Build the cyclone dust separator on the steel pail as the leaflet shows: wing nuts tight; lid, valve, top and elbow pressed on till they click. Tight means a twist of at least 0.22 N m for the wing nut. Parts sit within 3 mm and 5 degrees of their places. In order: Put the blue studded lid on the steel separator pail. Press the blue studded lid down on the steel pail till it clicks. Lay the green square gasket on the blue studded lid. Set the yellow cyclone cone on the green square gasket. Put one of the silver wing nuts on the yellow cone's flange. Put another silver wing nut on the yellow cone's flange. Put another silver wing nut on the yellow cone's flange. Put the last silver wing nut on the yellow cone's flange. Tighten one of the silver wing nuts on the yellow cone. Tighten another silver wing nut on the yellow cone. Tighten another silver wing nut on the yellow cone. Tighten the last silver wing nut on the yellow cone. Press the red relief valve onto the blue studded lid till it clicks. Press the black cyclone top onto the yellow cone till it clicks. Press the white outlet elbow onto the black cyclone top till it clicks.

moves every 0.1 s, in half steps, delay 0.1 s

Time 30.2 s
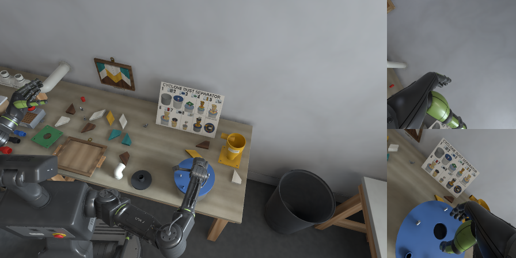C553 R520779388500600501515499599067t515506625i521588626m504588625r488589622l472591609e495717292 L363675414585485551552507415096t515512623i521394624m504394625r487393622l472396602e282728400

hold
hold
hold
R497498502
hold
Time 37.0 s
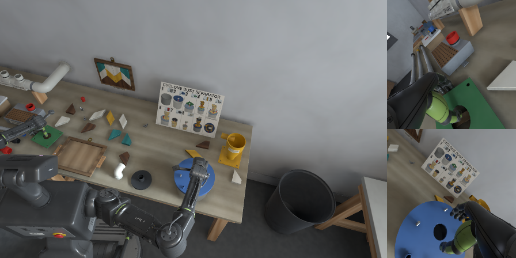C553 R519779388500600501515499599067t515506625i521588626m504588625r488589622l472591609e495717293 L279827469500600500590500457053t515488625i521419626m504419625r488418622l473417609e270754391

Lt500495500i500506500m500505500r500505500l500504500
Lt500493498i500503499m500501499l500504500
Lt501478494i500510497m500504498r500502499
Lt503465489i500517495m500508497r500504499
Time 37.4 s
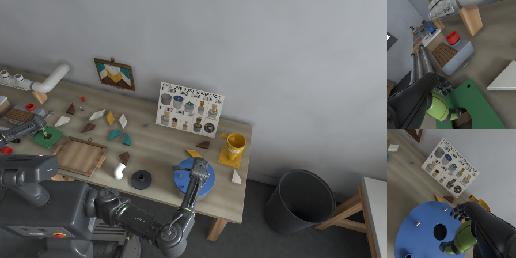C553 R519779388500600501515499599067t515506625i521588626m504588625r488589622l472591609e495717293 L279826469500600500590500457041t515483625i521427626m504427626r488427622l472427609e270754391

Lt503463488i499519495m500510497
Li499521495m500511497l500502500
Li499521494
L497500500500500500500m501512497r501505499
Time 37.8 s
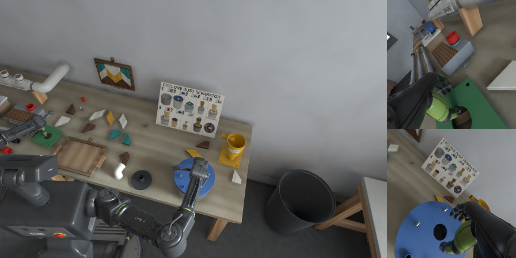C553 R519779388500600501515499599067t515506625i521588626m504588625r488589622l472591609e495717293 L279827469500600500590500457037t516480624i521427625m504427625r487427622l472430609e270754391

Lt500487496i500511497m501507499r501506499l500506500
L500498500t498501502i500502501m500503500r500503500l501502500
Lt497507504i501498502m500499501r500501500l501502499
Lt497508504i501496503m500497502r500501500l502502499
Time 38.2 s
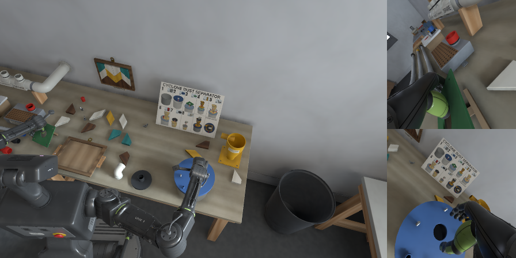C553 R519779388500600501515499599067t515506625i521588626m504588625r488589622l472591609e495717293 L279827470500600500590500456002t517458619i520443622m505441622r488432621l472432610e270755391

Lt497508503i500496502m500496502l501500500
Lt499503501i500500501m500500501r500501500l501499500
Lt500499500m500501500
Lt501496499i500501499m500501499r500499500l499500500
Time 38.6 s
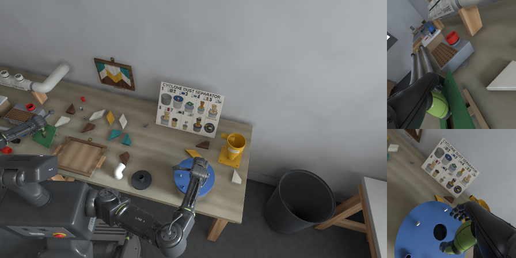C553 R519779388500600501515499599067t515506625i521588626m504588625r488589622l472591609e495717293 L279827470500600500590500456016t514469624i521438625m504437624r488432621l473432609e270755391

Lt501499499i500498499m500498499r500497500l499498500
Lt501502499i500496499m500495499r500495500l500496500
Lt500511501i500488501m500489501r500490500l500490500
Lt500520501i500481501m500483501r500487500l500486500
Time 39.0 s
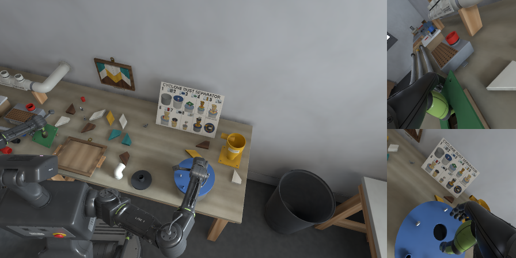C553 R519779388500600501515499599067t515506625i521588626m504588625r488589622l472591609e495717293 L279827470500600500590500457018t516469623i521436624m504435623r488428621l472429609e270754391

Lt500518501i500484501m500486501l501491500
Lm500492501r500496500l501494500
Lm500497501
hold
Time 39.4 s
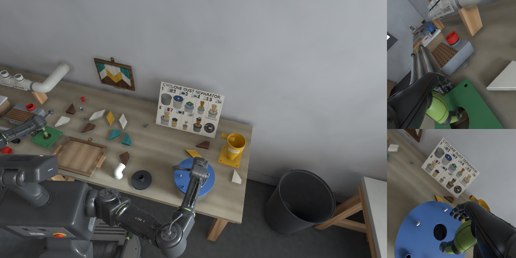C553 R519779388500600501515499599067t515506625i521588626m504588625r488589622l472591609e495717293 L279827470500600500590500457054t515488624i521418625m504419625r488417621l473416609e270754391

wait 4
L498492497
L496478498
L497462500e493478498
L497450500e493472501
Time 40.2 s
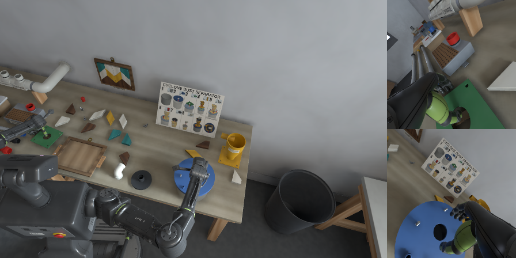C553 R519779388500600501515499599067t515506625i521588626m504588625r488589622l472591609e495717293 L278825470500600500590500457056t515489624i521418625m504418625r488417621l473415609e269754391

L499452498
L498464497
L499476498
hold
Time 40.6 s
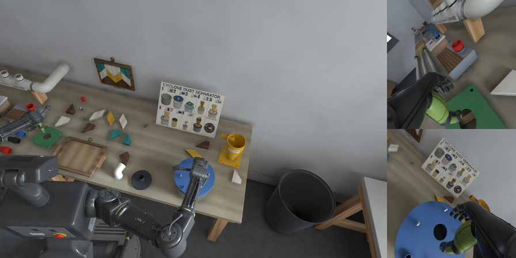C553 R520779388500600501515499599067t515506625i521588626m504588625r488589622l472591609e495718293 L278815470500600500590500457056t516489624i521418625m504418625r488417621l473415609e268749390

hold
hold
hold
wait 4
L499512498500498500500
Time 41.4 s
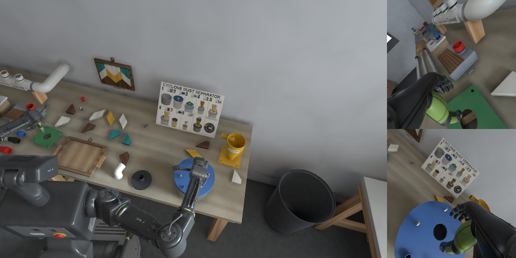C553 R519779388500600501515499599067t515506625i521588626m504588625r488589622l472591609e495718293 L278814470500600500590500457056t516489624i521418625m504418625r488417621l473415609e268748390

L499528496500496500500
L499542493500494500500
L498546494500494500500
L498540497
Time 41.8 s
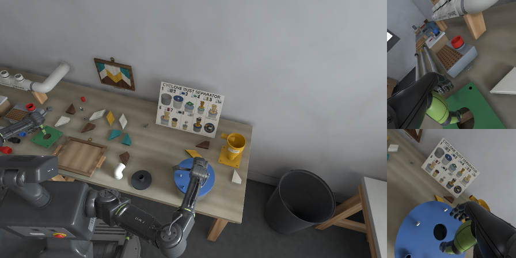C553 R519779388500600501515499599067t515506625i521588626m504588625r488589622l472591609e495718293 L279821469500600500591500459056t516489624i521418625m504418625r488417621l473415609e269751391

L499528498500498500500
L499512498
hold
hold
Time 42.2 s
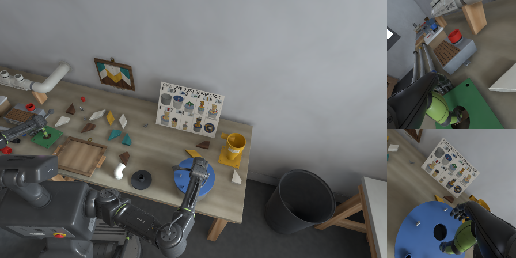C553 R519779388500600501515499599067t515506625i521588626m504588625r488589622l472591609e495718293 L278826469500600500592500461056t516489624i521418625m504418625r488417621l473415609e270754392

Lt499494500i500510500m500505500r500511500l500511500
hold
Lt500494500i500505500m500505500r500505500l500503500
Lt500496500i500498500m500505500r500502500l500501500
Lt500501500i500501500m499500500r500504500l500504500
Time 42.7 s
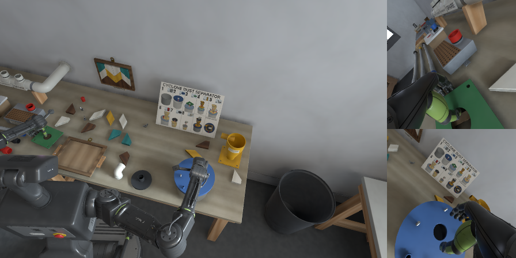C553 R519779388500600501515499599067t515506625i521588626m504588625r488589622l472591609e495718293 L278826469500600500592500461044t515484624i521426625m504423625r488426622l473424610e270754392

Lt501488498i500508499m500502499
Lt502474494i499515497m500506498
Lt503464489i499519495m500509497r500505499
Lt503467490m500507498r500506498
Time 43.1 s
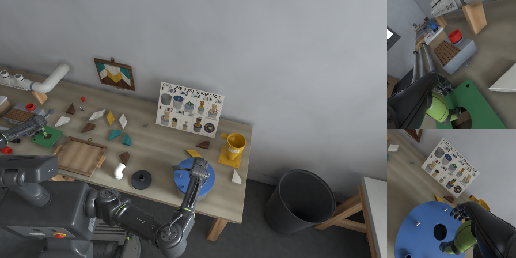C553 R519779388500600501515499599067t515506625i521588626m504588625r488589622l472591609e495718293 L278826469500600500592500461039t515481624i521427625m504426625r488428622l473428610e270754392

Lt502467490i500521495m500509498l500502500
Lt502470491i500520495m500508498
Lt501474493i500516496m500506499r500504499
Lt500479495i500514497m501504499r500503500
Lt499483497i500511498m501503500
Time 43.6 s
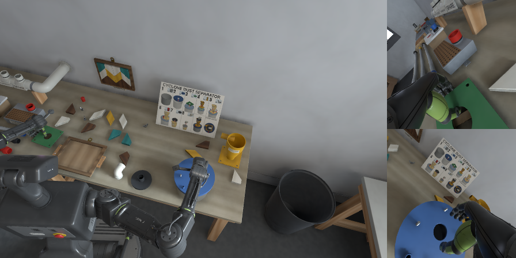C553 R519779388500600501515499599067t515506625i521588626m504588625r488589622l472591609e495718293 L278826469500600500592500461038t516480624i521427625m503427625r487429621l472430610e270754392

Lt499486497i500510498
R499488498 L499490498t499488498i500509499m500502500
R499468498 L500474497t499489498i500508499
R498456497 L509454498502504499500t499487498i500509498e491476495
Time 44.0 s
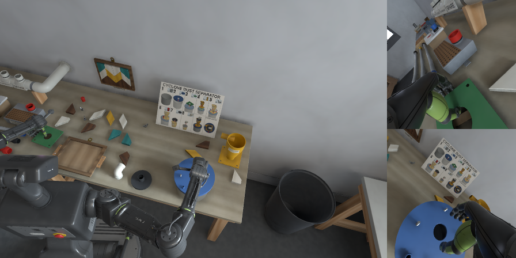C553 R519779388500600501515499599067t515506625i521588626m504588625r488589622l472591609e495718293 L278826469500600500592500461039t515481624i521427625m504427625r487428622l472430610e270754392

R498458497 L522436498502510499500e492464499
R499468498 L538424500500518500500
L552426498498526501500t500485497m500502499
R499494498 L563422499500530500500t500483497
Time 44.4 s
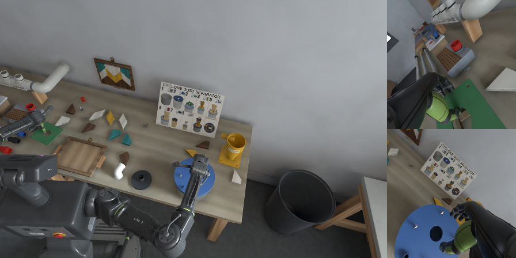C553 R519771388500600501515499599067t515506625i521588626m504588625r488589622l472591609e494716292 L283814469500600500589500454040t515482624i521428625m504427625r487428622l472430610e268748391

L568424500500530500500i500509499
L568424500499530498500t500481496i500510498m500503499
L566426499499532498500
L566424499500532500500t501482497e512462509
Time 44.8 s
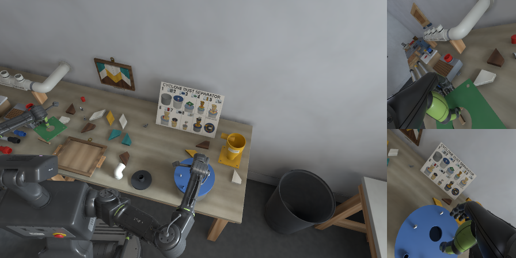C553 R520771388500600501515499599067t515506625i521588626m504588625r488589622l472591609e494716292 L297798469500600500577500436039t515482624i521428626m504427625r487428622l472430610e268742392

L566424499500530500500t501483497
L563428499502528499500
L554438498500526497500
L542450498499520498500
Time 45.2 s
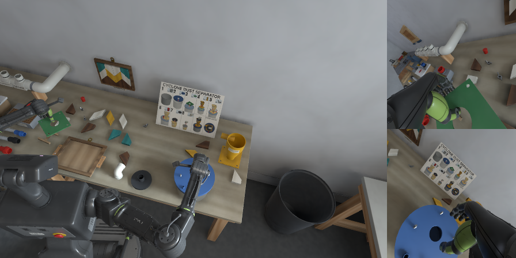C553 R520771388500600501515499599067t515506625i521588626m504588625r488589622l472591609e494716292 L312782469499600501560501420039t515482624i521428625m504427625r487428622l472430610e271734393

L526466497500514500500t500484497i499509498m500502500
L512482499500508500500
L504490499
Lr501503499
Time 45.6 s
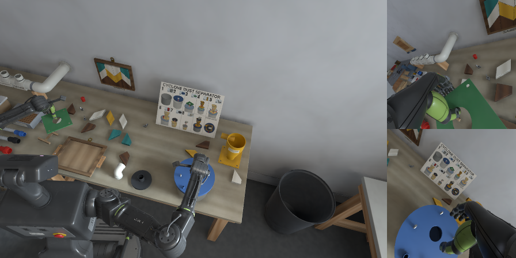C553 R520771388500600501515499599067t515506625i521588626m504588625r488589622l472591609e494716292 L319774468500600500551500414039t515482624i521428625m504427625r487428622l472430610e273732395

hold
hold
hold
hold
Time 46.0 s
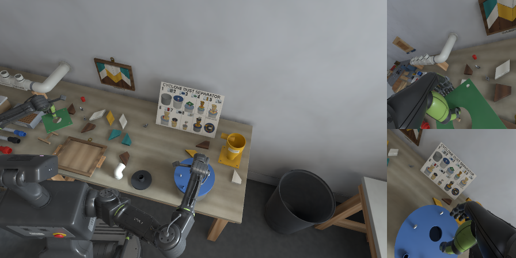C553 R520771388500600501515499599067t515506625i521588626m504588625r488589622l472591609e494716292 L319774468500600500551500414039t515482624i521428625m504427625r488428622l472430610e273731395

R498498497
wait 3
B500499500
B498496501
B496491502
B495487503
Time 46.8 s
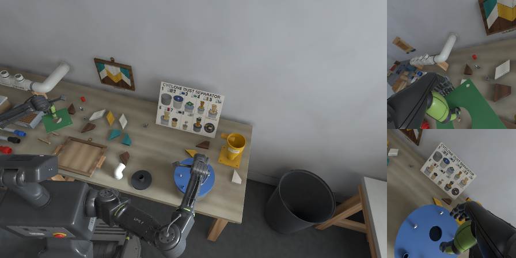C553 R520771388500600500515500599067t515506625i521588626m504588625r488589622l472591609e495716292 L319774468500600500551500414039t515482624i521428625m504427625r488428622l472430610e274731394

B493482504
B491477505
B489473505
B488470506
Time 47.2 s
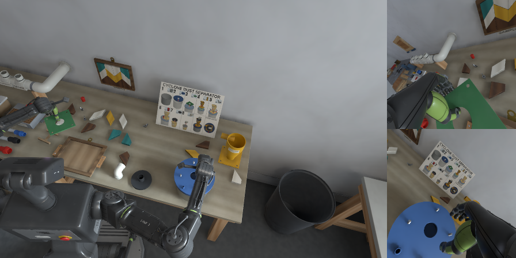C553 R526771387500600500514499599067t515506625i521588626m504588625r488589622l472591609e503716290 L325774465500600500552500414039t515482624i521428625m504427625r488428622l472430610e281731390

B487465507
B485461508
B483458509
B482454510
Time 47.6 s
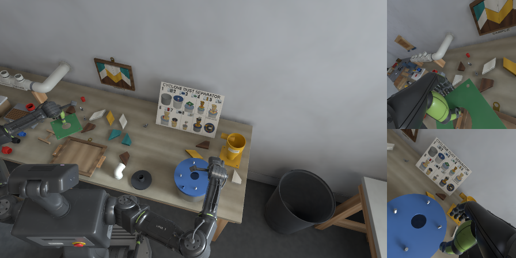C553 R540771384500600501512499599067t515506625i521588626m504588625r488589622l472591609e518716287 L336774458500600500553500415039t515482624i521428625m504427625r488428622l472430610e294731383

B481451510
B480448511
B479445512
B478442512
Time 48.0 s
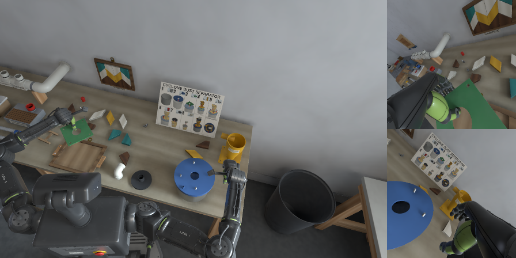C553 R558771381500600501509499600067t515506625i521588626m504588625r488589622l472591609e540716283 L353774448500600500556500417039t515482624i521428625m504427625r488428622l472430610e313731372

B477440512
B476438513
B475436513
B475435514
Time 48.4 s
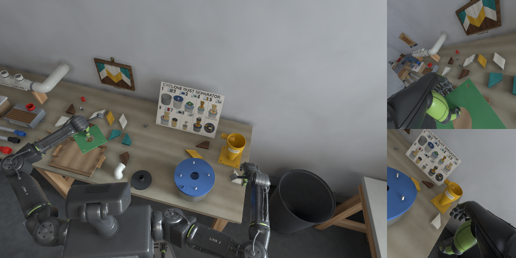C553 R582771378500600501505499600067t515506625i521588626m504588625r488589622l472591609e566716279 L374774438500600500559500419039t515482624i521428625m504427625r488428622l472430610e336731360

B475435514
L497498500 B474434514
B474434513
B475434514
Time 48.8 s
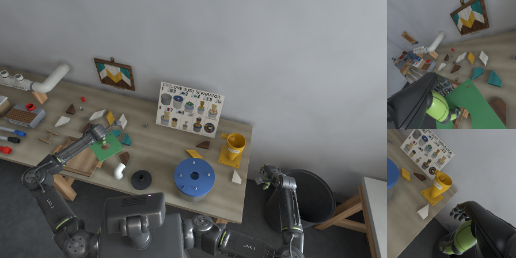C553 R608771375500600501501499600067t515506625i521588626m504588625r488589622l472591609e596716276 L398774426500600500562500422039t515482624i521428625m504427625r488428622l472430610e363731347

R499496498 B475434514
B475434514
B475435513
B475437513
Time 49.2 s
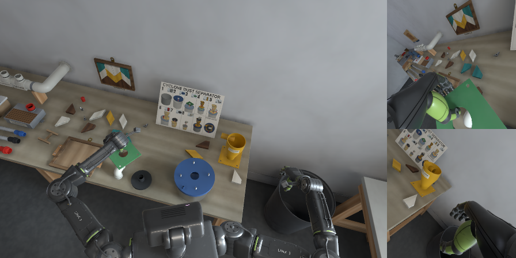C553 R634771374500600501497499600067t515506625i521588626m504588625r488589622l472591609e626716275 L422774416500600500565500424039t515482624i521428625m504427625r488428622l472430610e390731336

B476438513
B477441512
B478443512
B479445512
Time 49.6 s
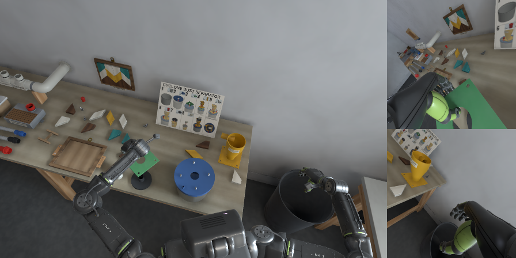C553 R658771373500600501493499600067t515506625i521588626m504588625r488589622l472591609e654716274 L445774408500600500568501427039t515482624i521428625m504427625r488428622l472430610e416731326

B480448511
B481451510
Lt501484497r500502500 B482455509
B483458509
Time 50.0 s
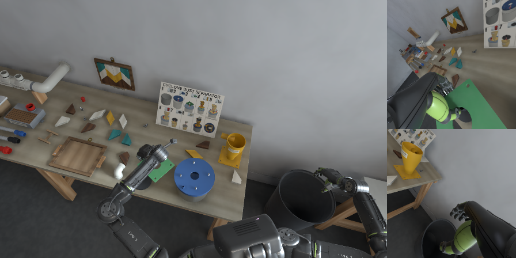C553 R679771374500600501490499599067t515506625i521588626m504588625r488589622l472591609e678716274 L465774401500600500571501429039t515482624i521428625m504427625r488428622l472430610e439731318

B485461508
B487466507
B488470506
B490474506
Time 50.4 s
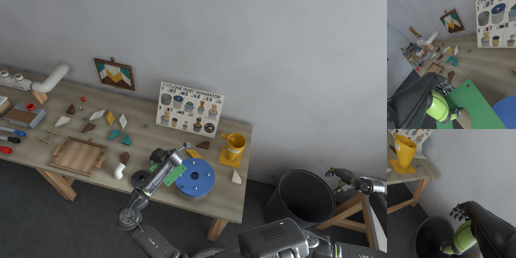C553 R695771375500600501487499599067t515506625i521588626m504588625r488589622l472591609e696716275 L479774396500600500572501431039t515482624i521428625m504427625r488428622l472430610e456731313

B492478505
B493482504
B494487502
B496492502
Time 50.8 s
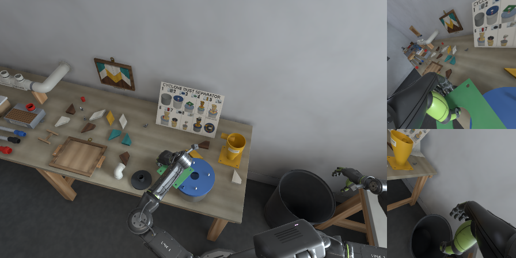C553 R703771375500600501486499599067t515506625i521588626m504588625r488589622l472591609e707716276 L488774394500600500573500432039t515482624i521428625m504427625r488428622l472430610e466731310

hold
hold
hold
hold
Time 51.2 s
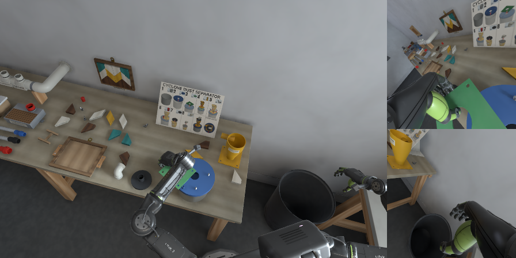C553 R705771375500600501486499599067t515506625i521588626m504588625r488589622l472591609e709716276 L490774393500600500574500432039t515482624i521428625m504427625r488428622l472430610e468731309

hold
hold
hold
hold
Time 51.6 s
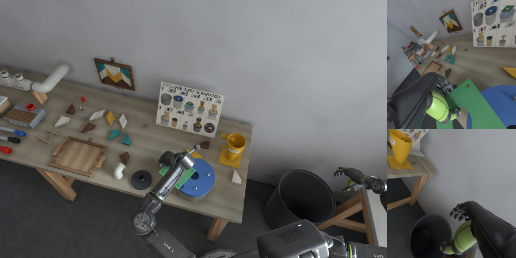C553 R705771376500600500486499599067t515506625i521588626m504588625r488589622l472591609e709716276 L490774393500600500574500432039t515482624i521428625m504427625r488428622l472430610e468731310

hold
L513504500
L530512502
L548520506500502500500
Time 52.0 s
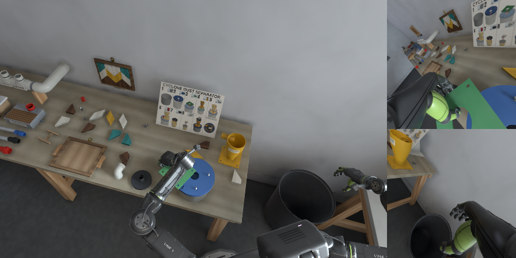C553 R705771376500600501486499599067t515506625i521588626m504588625r488589622l472591609e709716276 L490774394500600500574500432039t515482624i521428625m504427625r488428622l472430610e468732310

L559524507
L565526508500502500500
L559524507500502500500
L542518505
